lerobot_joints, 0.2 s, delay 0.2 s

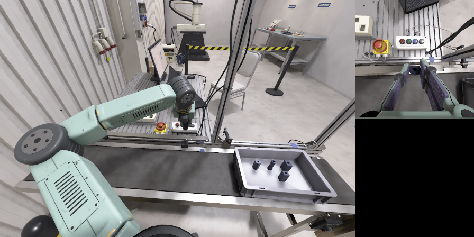R joints -43 99 75 120 95 82 -60, 704 -177 167, 40 -20 -89, -34 -94 6, 24. Torso joints 611. Base. Camera 239 -21 582, 75 -19 -63, -25 -97 0
{"j1.pos": -42.7, "j2.pos": 99.3, "j3.pos": 74.9, "j4.pos": 120.1, "j5.pos": 95.5, "j6.pos": 82.0, "j7.pos": -60.4, "grip.pos": 20, "t1.pos": 610.9, "forward.pos": 0.0, "left.pos": 0.0, "turn_left.pos": 0.0}

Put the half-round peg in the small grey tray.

{"j1.pos": -35.9, "j2.pos": 102.3, "j3.pos": 74.2, "j4.pos": 130.2, "j5.pos": 94.7, "j6.pos": 83.9, "j7.pos": -77.5, "grip.pos": 13, "t1.pos": 611.0, "forward.pos": 0.1, "left.pos": 0.1, "turn_left.pos": 0.0}
